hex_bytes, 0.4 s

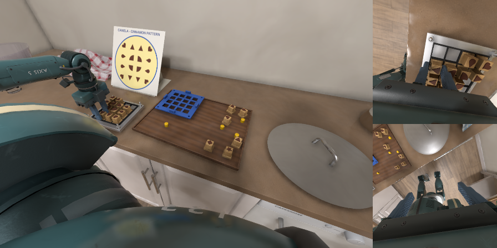R 288 -14 70, 0 100 0, 80 0 -60, 110. L -343 391 460, -1 100 -1, 36 1 93, 30. Base. Head 37 44. Camera 1347, 0 70 72, 100 0 0

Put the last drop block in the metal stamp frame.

8008008008008008000006BF88D6437FF7FF858C63800800800800800
